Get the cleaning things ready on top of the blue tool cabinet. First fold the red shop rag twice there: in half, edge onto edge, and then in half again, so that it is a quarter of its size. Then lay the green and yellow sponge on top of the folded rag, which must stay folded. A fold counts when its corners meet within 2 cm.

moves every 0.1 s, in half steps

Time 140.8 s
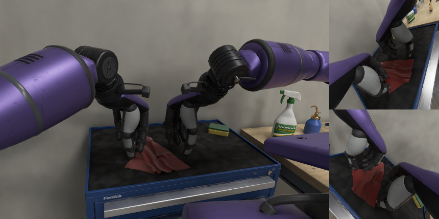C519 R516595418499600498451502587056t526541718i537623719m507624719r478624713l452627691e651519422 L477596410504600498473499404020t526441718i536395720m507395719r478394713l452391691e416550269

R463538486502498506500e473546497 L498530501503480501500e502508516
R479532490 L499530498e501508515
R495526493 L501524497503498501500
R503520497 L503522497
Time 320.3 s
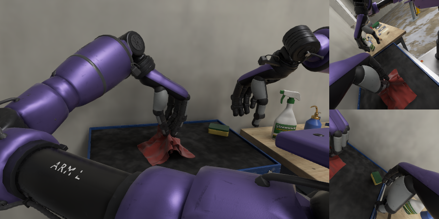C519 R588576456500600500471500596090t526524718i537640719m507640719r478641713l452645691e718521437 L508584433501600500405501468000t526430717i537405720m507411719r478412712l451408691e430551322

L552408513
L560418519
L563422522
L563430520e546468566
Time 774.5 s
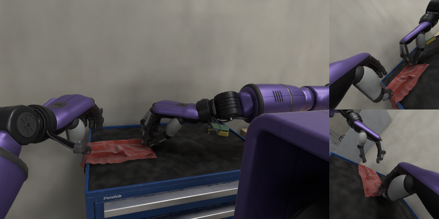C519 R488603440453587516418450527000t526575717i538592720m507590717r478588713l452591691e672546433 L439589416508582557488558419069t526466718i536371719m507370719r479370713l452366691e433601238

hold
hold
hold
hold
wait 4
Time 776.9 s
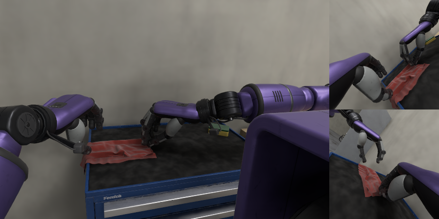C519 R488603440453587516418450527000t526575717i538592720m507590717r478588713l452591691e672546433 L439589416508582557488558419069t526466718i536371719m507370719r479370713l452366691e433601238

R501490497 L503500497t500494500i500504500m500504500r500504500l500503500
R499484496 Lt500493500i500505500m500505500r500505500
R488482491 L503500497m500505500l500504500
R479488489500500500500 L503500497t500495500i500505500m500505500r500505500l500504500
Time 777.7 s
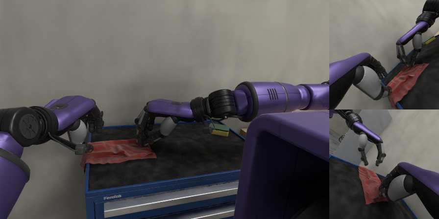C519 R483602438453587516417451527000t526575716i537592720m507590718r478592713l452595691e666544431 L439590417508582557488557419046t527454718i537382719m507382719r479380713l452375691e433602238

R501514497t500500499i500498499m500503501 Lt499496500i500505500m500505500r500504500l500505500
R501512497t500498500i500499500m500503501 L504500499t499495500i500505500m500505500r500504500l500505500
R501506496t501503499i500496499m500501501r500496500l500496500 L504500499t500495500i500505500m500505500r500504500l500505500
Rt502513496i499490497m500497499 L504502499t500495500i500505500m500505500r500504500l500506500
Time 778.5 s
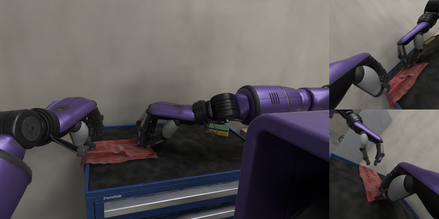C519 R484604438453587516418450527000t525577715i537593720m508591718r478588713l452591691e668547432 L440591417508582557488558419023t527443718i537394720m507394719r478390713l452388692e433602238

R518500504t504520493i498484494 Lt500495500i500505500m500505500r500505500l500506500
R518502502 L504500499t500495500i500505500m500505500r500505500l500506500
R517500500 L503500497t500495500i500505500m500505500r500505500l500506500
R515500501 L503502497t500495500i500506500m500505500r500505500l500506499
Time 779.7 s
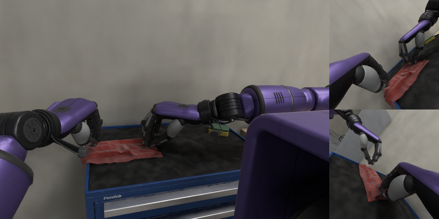C519 R489604439453587516418450527000t525578715i537594720m508592718r478588713l452591691e673547434 L440592418508582557488558419000t526426717i537408719m507410718r478408713l451404691e433603238

Lt501496499i500504499m500499501
Lt500501500i500502499m500498501
R501492497 Li500501499m500499501
R501478497
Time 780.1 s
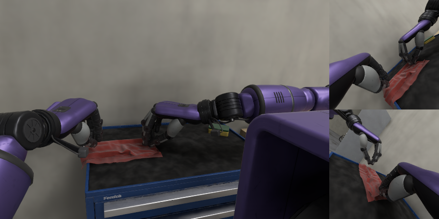C519 R489603440453587516418450527000t525578716i537593720m508592718r478588713l452591691e673547434 L440592418508582557488558419000t526428717i537408719m507409719r478408713l451404691e433603238

R491466499501498502500
R473460497502496506500
R448468498503494508500 L501498497
R426478501503494509500
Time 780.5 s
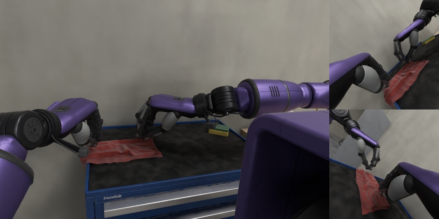C519 R481596440449585515418447524000t525578716i537593720m508592718r478588713l452591691e669543432 L440592418508582557488557419000t526428717i537408719m507409719r478408713l451404691e433603238

R411488502503494509500i498484494r500504500l500504500e420536467
R408494504503494509500e413544461
R408498504502496512500t503515494i499487495m500496499 Li500502500
R407496502503498514500t502508497i500491497m499498500e411548449
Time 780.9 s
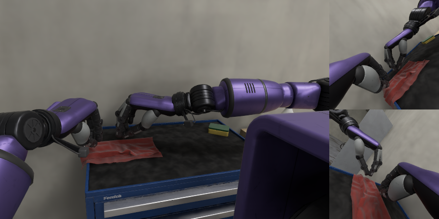C519 R460596441446583511419445518000t525577716i537594720m507592718r478592713l452595691e651543425 L440592418508582557488557419000t526428717i537408720m507409719r478408713l451404691e433603239

R408498493505498513500t501501499i500495498m499500500e407542443
R410506482504496511500t501496500i500498499m500502500e403526433 Li499502499
R422510478e411526432
R442514481505502509500m500501501e431546444 Lt501497499
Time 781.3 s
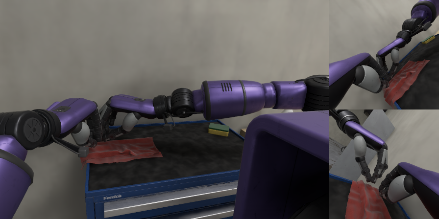C519 R442598438443581509420442515000t525573716i537593720m507593718r478592713l452595691e633540412 L440592418508582557488557419000t525429717i537408720m507409719r478408713l451404691e433602239

R468520488 Li500503499
R488526496
R499524498 Li500502500
R504520494i500497500r500496500l500496500
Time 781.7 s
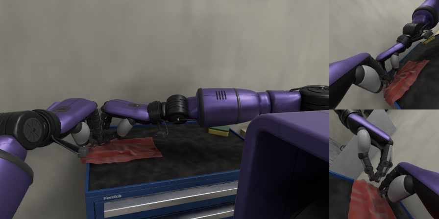C519 R439603438441580511421440514000t525573716i537593720m507593719r478592713l452595691e628547408 L440592418508582557488557419000t525428717i537408720m507409719r478408713l451404691e433603239

R508514493t502510498i499492498m500497499 Li500502499
R509512490t503519494i499487495m501495497
Rt504522493i498486494m501495497
R509510488
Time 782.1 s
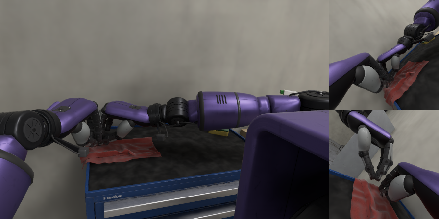C519 R439604438440579512422439515000t525578715i538593720m507592718r478588713l452591691e628552408 L440592418508582557488558419000t526428717i537408720m507409719r478408713l451404691e433603239

Lt501498500
Rt504519493i498484494m500495498
hold
L507508495504500499500
L516524496512500498500t501498499
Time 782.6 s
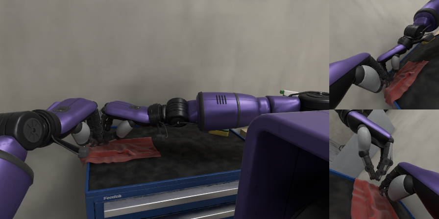C519 R438604438440579512422439515000t525578715i537594720m507592718r478588713l452591691e628552408 L441593418508581558488558420000t526428717i537408720m507409719r478408713l451404691e434604238

L518536498514500497500
R508508486 L518538502
L512528504
R510508488 L510522503
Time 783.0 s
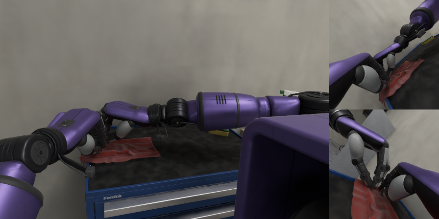C519 R438604438440579511422439515000t525579715i537594720m507592718r478588713l452591691e628552408 L444599418509577563489564424000t526428717i537408720m507409719r478408713l452404691e440613236

R510510488 L504518499t502488497i499508498m500502499r500504500l500504500
L501516497t503479493i498513495m500505497
Lt503477492i498515495m500505497
R510510486 L501502497
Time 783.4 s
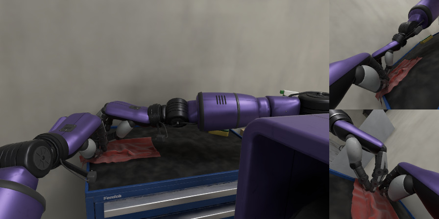C519 R438604438440579512422439515000t525579715i537594720m507592719r478588713l452591691e628552408 L444603419509577563489563423000t525425716i537408720m507411718r478412713l451408691e441614236

hold
Lt504479492i499515494m501504498
L499500498
hold
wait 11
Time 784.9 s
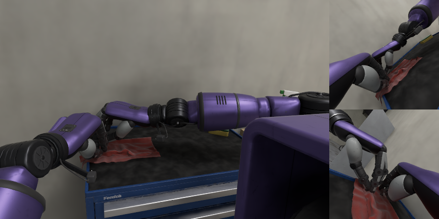C519 R438604438440579512422439515000t525579715i537594720m507592719r478588713l452591691e628553408 L444603419509578562489563423000t525425716i537408720m508411718r478412713l451408691e441614236

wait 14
L501502497
L501504496
L502504493
L505502490
L505502485
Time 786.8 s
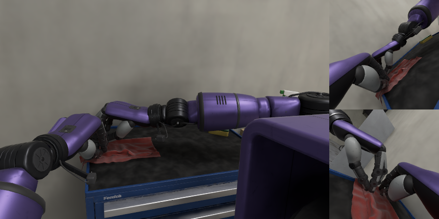C519 R438604438440579512422439515000t525579715i537594720m507592719r478588713l452591691e628553408 L445603418509577563489563423000t525424716i537408720m508410718r478412713l451408691e442614235

L505502485
L505502485
L505502485
L507502485
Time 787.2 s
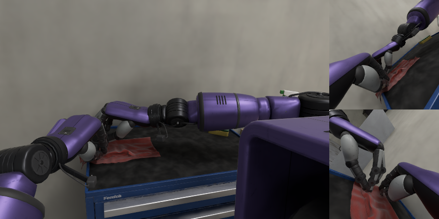C519 R438604438440579511422439515000t525579715i537594720m507592719r478588713l452591691e628553408 L445603415509577563489564424000t525424716i537408720m508410718r478412713l451408691e443616232

L507502485
hold
hold
hold
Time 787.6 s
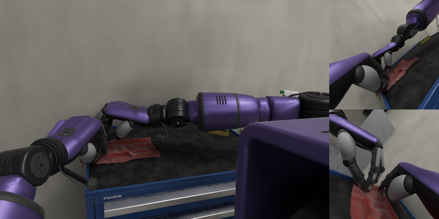C519 R438604438440579511422439515000t525579715i537594720m507592719r478588713l452591691e628553408 L446603414509577563489564424000t525424716i537408720m508410718r478412713l452408691e444616231

R509498490
R509488490
R506478494501502504500
R506474498503504508500 Lm500505498
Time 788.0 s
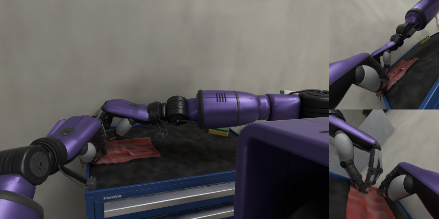C519 R438601439439578512423438515000t525579715i537594720m507592718r478588713l452591691e628552408 L446603414509577563489563423000t525424716i537408720m508410718r478412713l451408691e444616231

R504486511502508510500
R501498521502508512500
R499514522502504510500
R498520518i498484494r500504500l500504500
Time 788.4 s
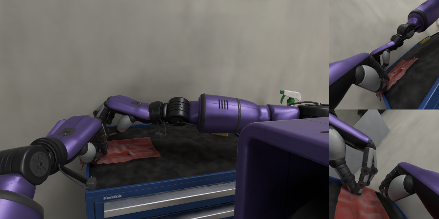C519 R438598444436575516427434518000t525579715i537594720m507592718r478588713l452591691e629562408 L446604414509578562489563423000t525424716i537408720m507410718r478412713l451408691e444615231

R501522508t504516494i498486494m500496498 L501502497
R505520496t503508497i499490496m500498499
R507516485t502501499i500494498m500499500
R506508475t501495501i501497500m500501501
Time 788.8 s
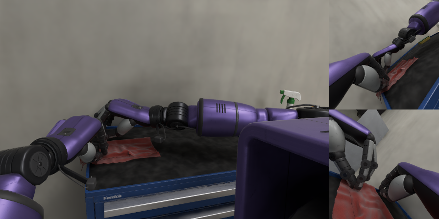C519 R437602447434574516429432518000t525577715i537594720m507592719r478592713l452595691e628565406 L446604414509578562489563423000t525424716i537408720m507410718r478412713l452408691e444615231

R505506468i500498499
R507506468i500498499m500501500
R507506472t501499500
R505508473500500500500t502508497i499493498m500498499r500496500l500496500
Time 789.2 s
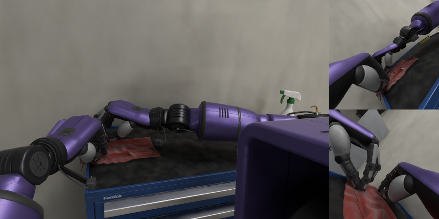C519 R438603443434574517429432518000t524574716i538593720m507593719r478592713l452595691e630571406 L446604414509578562489563423000t525424716i537408720m507410718r478412713l451408691e444615231

R505508473t503517494i499488496m500496498
R506510476t504521492i498486495m501495497
R505510483t504521493
R502510487500498500500
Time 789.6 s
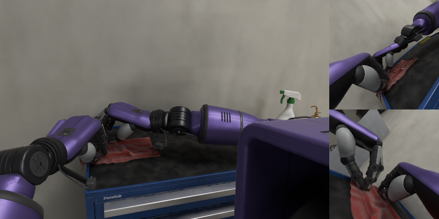C519 R438604440434573518429432519000t524577715i538592720m507591718r478588713l452591691e631575406 L446604414509578562489563423000t525424716i537408720m507410718r478412713l452408691e444615231

hold
R503504490i498485494m500495498
hold
hold
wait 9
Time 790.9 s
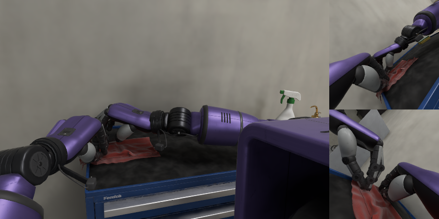C519 R438604440434573517429432518000t524578715i537593720m507592718r478588713l452591691e631575406 L446604414509578563489563423000t525424716i537408720m507410718r478412713l451408691e444616231

hold
hold
hold
hold
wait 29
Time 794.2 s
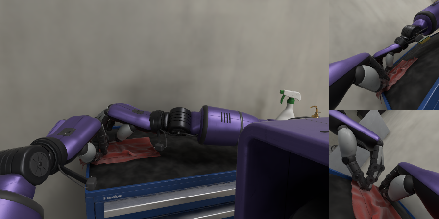C519 R438604440434573517429432518000t524578715i537593720m507592718r478588713l452591691e631575406 L446604414509578563489563423000t525424716i537408720m507410718r478412713l451408691e444616231

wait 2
R504506492 L502492499
L501484502
R503506490i498484494 L499482509
L495488515
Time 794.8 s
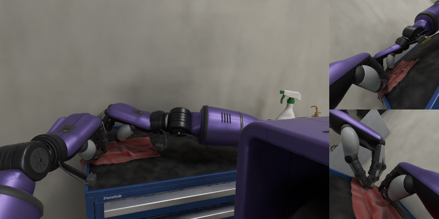C519 R438604440434573517429432518000t524578715i537593720m507592718r478588713l452591691e631576406 L446601415509578562489563423000t525424716i537408720m507411718r478412713l452408691e442614232

R502506493 L495500515
R502506493 L497508510
L499512503t503487496i498510496m500502499r500496500l500496500
L501510497t502489496r500501500l500501500
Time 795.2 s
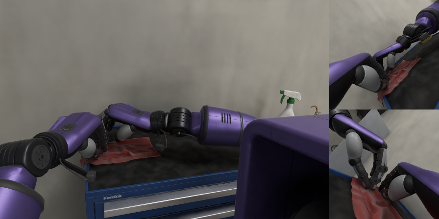C519 R438604439434573517429432518000t524579715i537593720m507592718r478588713l452591691e631576406 L445603417509578562488563423000t525424716i537408720m507411718r478411713l452407691e441613235

L502506493t503481493i498514494m500504498r500501500l500501500
L502502489t504479492i499516494
L503502486
L505502485
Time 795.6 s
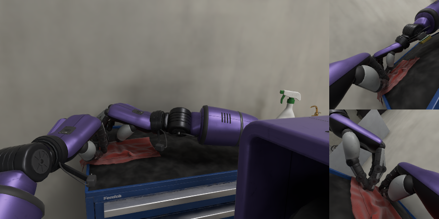C519 R438604439434573517429432518000t524579715i537593720m507592718r478588713l452591691e631575406 L445604416509577563489563423000t525423716i537407720m507410718r478412713l452408691e443615233

L505500485
L505500485
L505500485
L505500485
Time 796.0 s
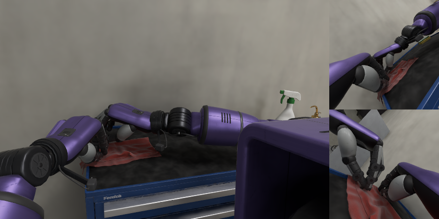C519 R438604439434573517429432518000t524579715i537593720m507592718r478588713l452591691e631575406 L446604413509577563489564424000t525423716i537408720m507410718r478412713l452408691e444616230

hold
hold
hold
hold
